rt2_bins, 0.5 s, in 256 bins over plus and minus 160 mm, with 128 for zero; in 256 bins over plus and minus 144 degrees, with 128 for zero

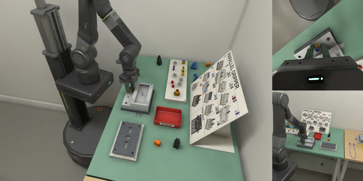R 387 -44 50, 0 0 -100, 27 96 0, 27. Base. Camera 773 -735 774, -33 65 -68, 89 45 -1

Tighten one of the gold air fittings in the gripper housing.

0 128 128 128 128 128 182 192 128 128 128
